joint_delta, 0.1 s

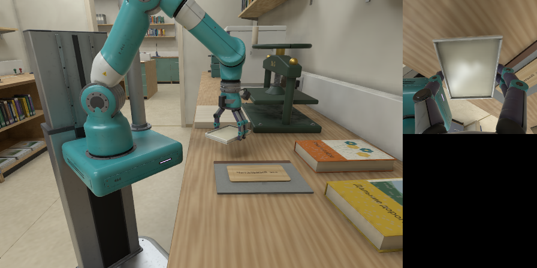R joints -50 22 109 -15 58 34, 292 279 69, 0 0 -100, 100 0 0, 85, tips 0 -50 123, 10 49 124, -10 49 124. Torso joints 527. Camera 727 -253 317, -68 65 -35, 69 72 -1

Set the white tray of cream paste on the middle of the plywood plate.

R582530448492526555485t500517501i500486501m500485501
